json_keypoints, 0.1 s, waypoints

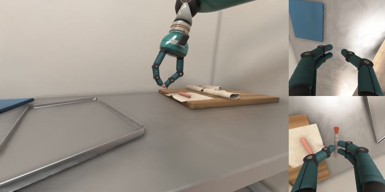R 522 -204 923, 6 27 -96, 20 94 28, 6, tips 0 -14 145, 12 10 146, -12 9 146. L 442 367 982, 17 1 -99, -98 -6 -17, 21, tips 0 20 145, 12 -19 146, -12 -19 146. Base. Head -18 12. Camera 183 -29 954, 93 -30 -21, -31 -95 0
{"right": {"points": [515.3, -237.0, 1038.3, 519.6, -216.4, 919.5, 524.8, -191.8, 926.8], "thumb": [0.0, -13.5, 145.0], "index": [11.5, 10.3, 146.3], "middle": [-11.5, 9.4, 146.5]}, "left": {"points": [421.1, 366.0, 1100.5, 421.5, 365.8, 978.7, 462.0, 368.4, 985.8], "thumb": [0.0, 19.6, 145.2], "index": [11.5, -18.8, 146.5], "middle": [-11.5, -18.6, 146.3]}, "base": [0.0, 0.0, 0.000], "head": [-0.313, 0.209]}

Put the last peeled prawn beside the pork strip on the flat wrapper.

{"right": {"points": [511.6, -262.7, 1035.5, 516.4, -236.0, 918.2, 519.5, -217.2, 924.3], "thumb": [0.0, -10.8, 144.2], "index": [11.5, 7.7, 145.4], "middle": [-11.5, 6.6, 145.3]}, "left": {"points": [421.6, 366.0, 1100.4, 421.9, 365.9, 978.6, 462.5, 368.5, 985.8], "thumb": [0.0, 19.6, 145.3], "index": [11.5, -19.1, 146.8]}, "base": [0.4, 0.1, 0.000]}
